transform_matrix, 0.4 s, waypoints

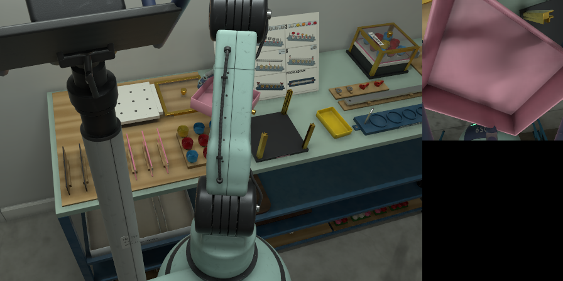R 420 -183 193, 0 1 -100, -74 -67 0, 142, tips 0 -88 142, 80 44 139, -80 45 139. Base. Camera -405 216 1030, 60 -27 -75, -33 -94 7
matrix: 0.671 -0.741 0.000 0.420 -0.741 -0.671 0.007 -0.183 -0.005 -0.005 -1.000 0.193; gripper: 0.142; thumb: 0.000 -0.088 0.142; index: 0.080 0.044 0.139; middle: -0.080 0.045 0.139
base: 0.000 0.000 0.000

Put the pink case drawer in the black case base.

matrix: 0.442 -0.897 -0.002 0.401 -0.897 -0.442 -0.002 -0.236 0.001 0.002 -1.000 0.191; thumb: 0.001 -0.086 0.142; index: 0.042 0.037 0.149; middle: -0.043 0.039 0.148
